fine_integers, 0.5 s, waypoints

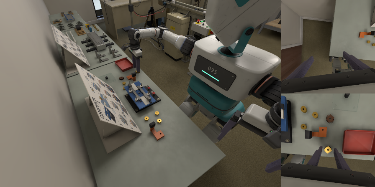R 302 -479 42, 1 0 -100, -8 -100 0, 50. L 346 293 207, 0 0 -100, 23 -97 0, 128. Base. Camera 684 266 651, -32 -60 -73, -85 52 -5
30210,-47861,4151,31382,-1323,182,4999,34556,29299,20727,-31200,-3624,-30,12800,0,0,0

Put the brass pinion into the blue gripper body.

29583,-47856,3615,31340,-1382,22,4999,34589,29303,20710,-31199,-3624,-41,12800,-12,-1,1
